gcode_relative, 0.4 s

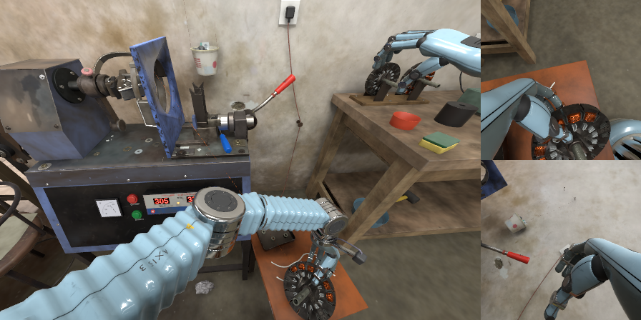R 621 -430 1111, 59 0 -80, 72 45 53, 70, tips 16 46 128, 25 132 128, 7 133 127, -11 133 122, -27 136 106. L 321 -255 614, -55 53 -65, -25 64 73, 17, tips 17 -72 127, 25 -106 128, 6 -104 127, -11 -103 122, -28 -102 106. Camera 179 -7 1226, 76 -6 -65, -7 -100 0

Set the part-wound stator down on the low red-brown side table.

T1 G91 G1 X-0.2 Y0.2 Z0.2 A0.0 B0.0 C0.0 S70.2
T2 G91 G1 X-0.1 Y0.2 Z-7.4 A0.0 B0.0 C0.0 S1.6
